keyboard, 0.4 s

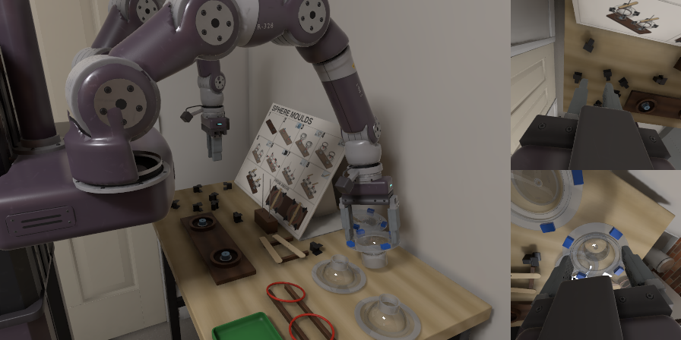R 244 402 670, 14 97 -20, 84 -23 -50, 85. L -128 351 1062, -1 100 0, 44 0 -90, 28. Base. Camera 483, 0 35 94, 100 1 0

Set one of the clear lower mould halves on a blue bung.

R> a11 r42 s1 i10 j7 x10
